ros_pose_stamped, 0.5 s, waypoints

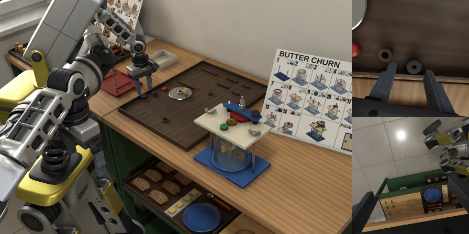R 250 -198 332, 0 0 -100, -91 41 0, 110. L 37 533 53, 0 0 -100, -57 -83 0, 42. Base. Camera 756 -806 970, -33 75 -58, 93 35 -7
right_pose: {position: {x: 0.2495, y: -0.1984, z: 0.3315}, orientation: {x: 0.544, y: -0.839, z: 0.001, w: 0.001}}
right_gripper: {position: 0.1100}
left_pose: {position: {x: 0.0370, y: 0.5329, z: 0.0530}, orientation: {x: -0.955, y: 0.296, z: 0.000, w: 0.000}}
left_gripper: {position: 0.0422}
base: {forward: 0.0000, left: 0.0000, turn_left: 0.000}

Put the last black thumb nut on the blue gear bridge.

right_pose: {position: {x: 0.2495, y: -0.1984, z: 0.3316}, orientation: {x: 0.544, y: -0.839, z: 0.001, w: 0.001}}
left_pose: {position: {x: 0.0324, y: 0.5290, z: 0.0413}, orientation: {x: -0.970, y: 0.244, z: 0.000, w: 0.000}}
left_gripper: {position: 0.0362}
